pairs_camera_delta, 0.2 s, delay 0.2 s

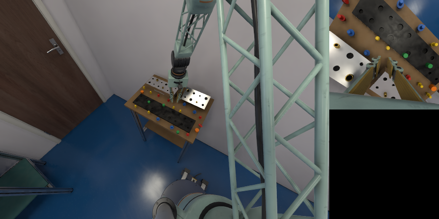R 78 -80 906, -1 56 83, -100 0 -1, 25. Base. Head 32 56. Camera 1647, 0 -56 -83

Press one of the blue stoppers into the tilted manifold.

position x=+5 y=+1 z=-2 rotation rx=+0.6 ry=+2.1 rz=+2.2 | base forward=+0 left=+0 turn_left=+0.0
